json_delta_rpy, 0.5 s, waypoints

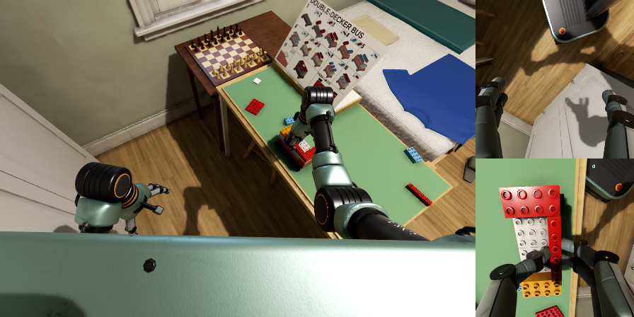R 549 -207 113, -2 3 -100, -56 83 4, 9, tips 0 -12 145, 12 14 146, -12 14 146. L 258 258 196, 0 0 -100, -93 36 0, 126, tips 0 75 145, 12 -74 147, -12 -74 147. Base. Camera 115 2 817, 46 1 -89, 2 -100 0

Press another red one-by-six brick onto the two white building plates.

{"right": {"position": {"x": -0.8, "y": -0.7, "z": -13.2}, "rotation": {"roll": 0.0, "pitch": 0.5, "yaw": 0.0}, "grip": 0.00, "thumb": {"thumb_x": 0.0, "thumb_y": 26.1, "thumb_z": -15.0}, "index": {"index_x": 0.0, "index_y": -23.9, "index_z": -11.8}, "middle": {"middle_x": 0.0, "middle_y": -23.8, "middle_z": -11.8}}, "left": {"position": {"x": 0.2, "y": 0.1, "z": -0.2}, "rotation": {"roll": 0.1, "pitch": 0.0, "yaw": 0.0}}, "base": {"forward": 0.1, "left": -0.1, "turn_left": 0.0}}
